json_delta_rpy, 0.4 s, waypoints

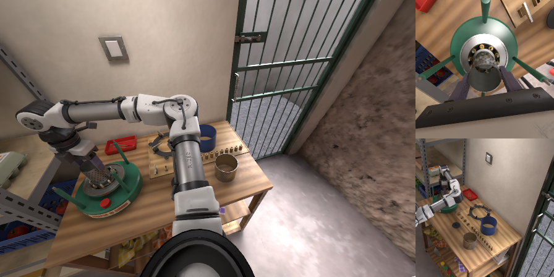R 623 362 189, 0 -1 -100, -27 -96 1, 64. Base. Camera 252 -13 616, 72 -12 -68, -16 -99 0

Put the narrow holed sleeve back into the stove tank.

{"arm": {"position": {"x": 0.9, "y": -1.5, "z": -4.4}, "rotation": {"roll": 0.1, "pitch": 0.0, "yaw": -0.1}, "grip": 0.49}}
